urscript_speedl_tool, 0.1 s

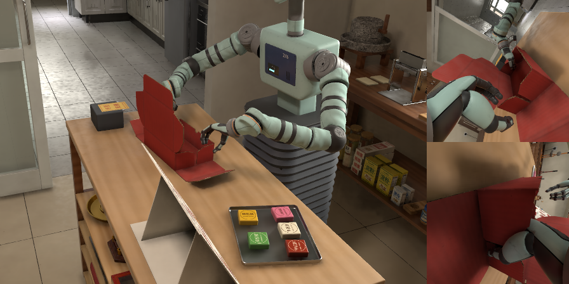R -178 857 1700, -59 75 -30, 56 12 -82, 0, tips 14 34 104, 18 43 106, 3 43 104. L 26 763 1457, -40 92 4, 69 33 -65, 35, tips 13 -16 104, 18 -63 105, 4 -63 105. Base. Camera 877, 2 46 89, 100 -5 0

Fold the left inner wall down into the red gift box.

speedl(in_tool([0.000, 0.000, 0.000, 0.00, 0.00, 0.00]), a=5) # right
rq_move(255) # right
set_thumb([0.000, 0.000, 0.000]) # right
set_index([0.000, 0.000, 0.000]) # right
set_middle([0.000, 0.000, 0.000]) # right
speedl(in_tool([-0.053, 0.154, 0.002, 0.50, 0.05, -0.36]), a=5) # left
rq_move(141) # left
set_thumb([0.000, 0.000, 0.000]) # left
set_index([0.000, 0.000, 0.000]) # left
set_middle([0.000, 0.000, 0.000]) # left
set_base([0.000, 0.000, 0.00])
